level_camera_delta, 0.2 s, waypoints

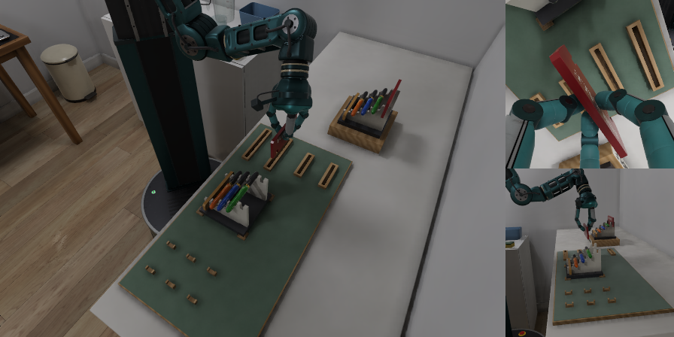R 87 530 555, -3 100 1, 3 -1 100, 10, tips 0 -12 151, 13 8 153, -10 6 151. Base. Camera 1526, 0 77 63, 100 0 0

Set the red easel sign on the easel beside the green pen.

R493489478498500497490t500502499i495497498m502499499 B500500500
